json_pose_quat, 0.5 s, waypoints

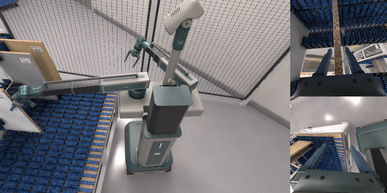R 464 202 913, -10 38 -92, -45 -84 -30, 80. L -8 1008 944, 13 61 -78, -98 20 0, 45. Camera -801 306 2076, 60 -14 -79, -10 -99 10
{"right": {"position": [0.464, 0.202, 0.913], "rotation": [0.179, -0.955, 0.220, 0.092], "gripper": 0.080}, "left": {"position": [-0.008, 1.008, 0.944], "rotation": [0.255, -0.598, 0.731, 0.207], "gripper": 0.045}}

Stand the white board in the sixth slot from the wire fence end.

{"left": {"position": [-0.008, 1.007, 0.945], "gripper": 0.000}}
